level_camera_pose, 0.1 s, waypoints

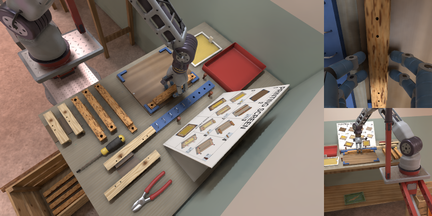R 120 647 413, 0 100 0, -66 0 75, 39, tips 18 -28 146, 18 28 146, -18 28 146, -18 -28 146. Base. Camera 1505, 9 90 43, 100 -10 0
R530662353500600500434500575039t500500500i500500500m500500500r500500500 B500500500

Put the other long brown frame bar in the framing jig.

R530656353501600500435500576040
